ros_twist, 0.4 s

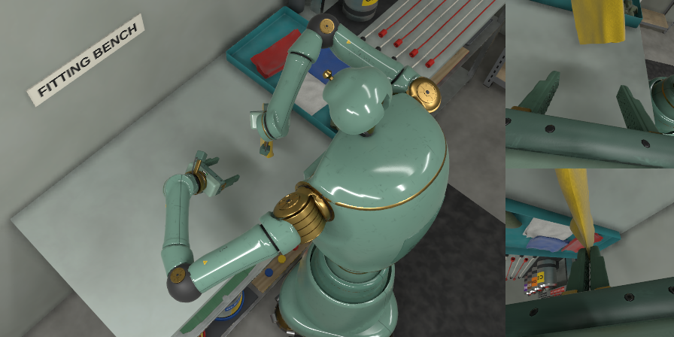R 447 -14 1004, 49 -47 -74, 69 72 0, 4. L 444 177 916, -1 -84 -54, -100 1 0, 78. Base. Camera -161 704 2330, 34 -36 -87, -72 -69 1

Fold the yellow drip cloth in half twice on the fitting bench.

right_twist: {linear: {x: -0.024, y: -0.027, z: -0.003}, angular: {x: 0.01, y: 0.00, z: -0.54}}
right_gripper: {position: 0.007}
left_twist: {linear: {x: -0.014, y: -0.020, z: 0.022}, angular: {x: 0.04, y: -0.01, z: 0.00}}
left_gripper: {position: 0.070}
cmd_vel: {linear: {x: 0.000, y: 0.000}, angular: {z: 0.000}}
